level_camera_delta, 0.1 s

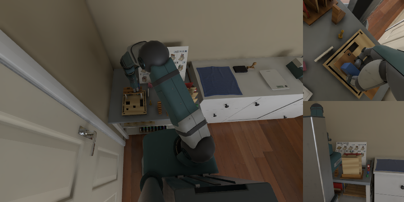R -121 732 550, -3 84 54, 13 54 -83, 11, tips 17 47 121, 23 72 100, 5 74 105. Base. Head -3 61. Camera 1651, 0 88 48, 100 0 0

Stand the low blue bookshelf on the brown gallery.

R501504500500500500489t502509496i500498500m500498500 B500500500 E500500
